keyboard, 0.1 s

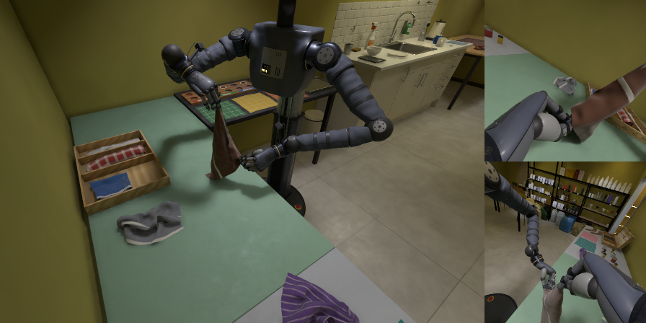R -86 372 834, 37 92 16, 67 -14 -73, 0, tips 10 53 122, 20 43 123, 3 56 129, -12 47 122, -28 49 109. L 10 606 799, -83 41 37, 41 -1 91, 0, tips 14 -41 125, 20 -51 126, 5 -47 126, -13 -47 121, -28 -49 109. Base. Camera 732, 1 61 79, 100 -2 0

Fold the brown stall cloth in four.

R> d1 L> d2 s2 e1
